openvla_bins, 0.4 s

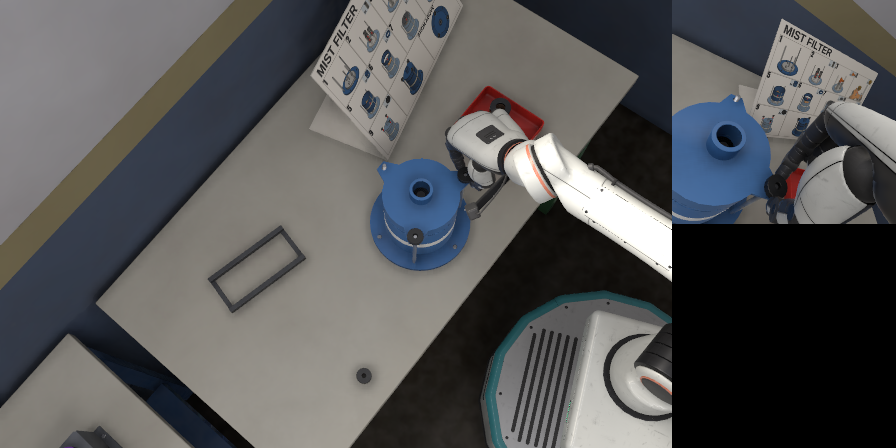R 243 -97 1339, 9 31 95, -51 -80 31, 11, tips 18 43 176, 23 86 178, 10 64 89, -14 60 80, -31 59 72. Camera 2308, -9 -31 -95

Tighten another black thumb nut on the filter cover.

128 128 128 132 138 159 0 129 128 128 128 128 128 128 128 128 128 129 127 128 128 128
